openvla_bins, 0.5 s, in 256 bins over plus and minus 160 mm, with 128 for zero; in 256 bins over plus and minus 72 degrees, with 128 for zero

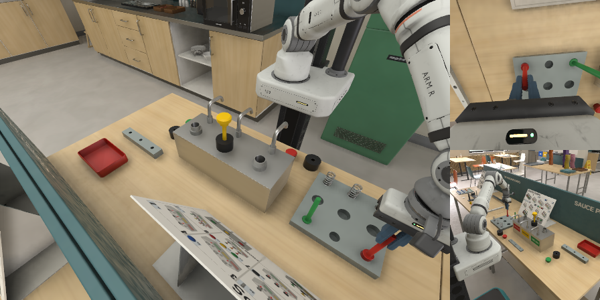R 342 190 425, 2 71 70, -78 -43 46, 11. Base. Camera 556, -2 -72 -70

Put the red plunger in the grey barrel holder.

127 134 133 128 128 128 0 128 128 128
